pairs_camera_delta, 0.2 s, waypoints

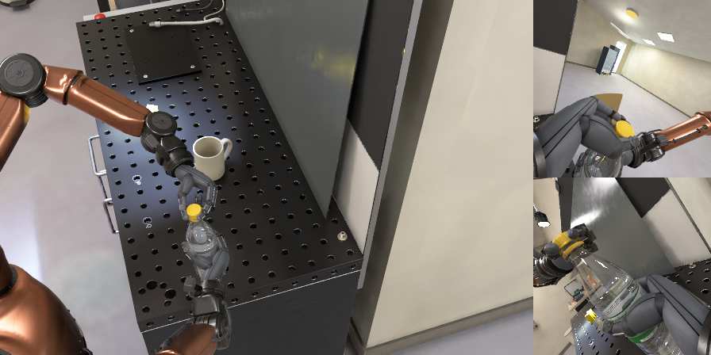R -147 130 1330, -63 -59 51, 78 -48 40, 40, tips 10 11 105, 18 65 105, 3 62 106, -11 66 103. L -138 76 1229, -8 91 -42, -100 -6 6, 10, tips 13 -20 104, 14 -46 104, 5 -39 56, -8 -34 52. Camera 1260, 0 -66 -75

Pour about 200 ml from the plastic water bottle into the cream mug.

R: position x=+1 y=-1 z=+0 rotation rx=-0.6 ry=+5.7 rz=+7.0 grip=-15 thumb thumb_x=+4 thumb_y=+30 thumb_z=-5 index index_x=-1 index_y=-22 index_z=-4 middle middle_x=+0 middle_y=-10 middle_z=-3 ring ring_x=+0 ring_y=-7 ring_z=-1 | L: position x=+2 y=+1 z=+1 rotation rx=+0.4 ry=-11.0 rz=-12.3 grip=-10 thumb thumb_x=+4 thumb_y=-39 thumb_z=-18 index index_x=+6 index_y=+31 index_z=-21 middle middle_x=+0 middle_y=+0 middle_z=-1 ring ring_x=+0 ring_y=+0 ring_z=-2
